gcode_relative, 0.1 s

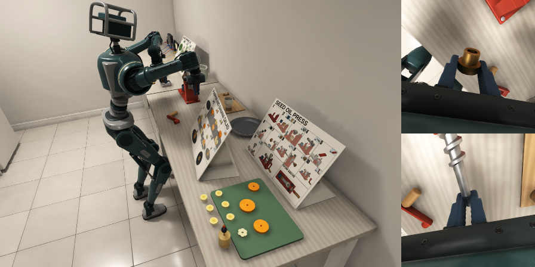R 432 -175 124, 0 0 -100, 98 -21 0, 10. L 272 -18 197, 19 9 -98, 44 -90 1, 33. Base. Camera -249 -1486 785, 39 74 -55, 87 -50 -5

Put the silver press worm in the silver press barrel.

T1 G91 G1 X0.2 Y1.1 Z0.4 A-0.1 B0.1 C-0.2 S7.2
T2 G91 G1 X0.0 Y0.0 Z0.0 A0.0 B0.0 C0.0 S25.7
